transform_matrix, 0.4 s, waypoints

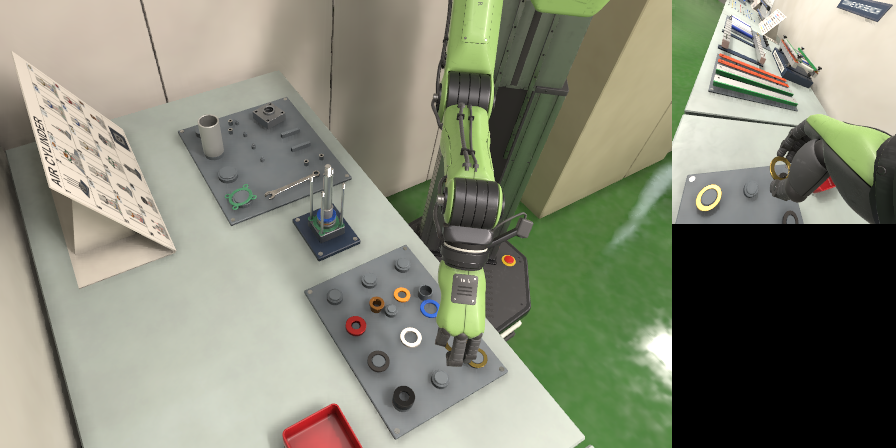R 687 -133 145, -1 0 -100, 100 5 -1, 33, tips 15 23 124, 24 71 126, 6 71 125, -10 41 62. Base. Camera 1102 -274 881, -63 -8 -77, -16 99 3
matrix: -0.055 0.998 -0.007 0.687 0.998 0.055 0.001 -0.133 0.001 -0.007 -1.000 0.145; gripper: 0.033; thumb: 0.015 0.023 0.124; index: 0.024 0.071 0.126; middle: 0.006 0.071 0.125; ring: -0.010 0.041 0.062
base: 0.000 0.000 0.000

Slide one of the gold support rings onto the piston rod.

matrix: -0.055 0.998 -0.008 0.687 0.998 0.055 0.001 -0.132 0.001 -0.008 -1.000 0.211; gripper: 0.019; thumb: 0.015 0.026 0.124; index: 0.023 0.069 0.125; middle: 0.006 0.069 0.125
